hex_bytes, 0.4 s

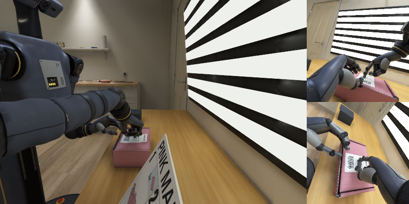R -95 290 538, -2 100 -5, 46 5 89, 0, tips 33 78 95, 29 110 121, 5 41 64, -10 38 58, -22 37 54. L -161 269 613, 87 27 -40, -48 63 -62, 19, tips 15 -30 125, 20 -64 125, 4 -63 125, -12 -64 122, -28 -66 109. Base. Camera 376, 0 22 98, 100 -2 0

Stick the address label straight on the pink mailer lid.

800800800800800800FFF8008008008008008008008008008008008008008008007D27EC7BF7AE76788696F8028B68008087527FE80075180380075A7FF7FC74D807800800800
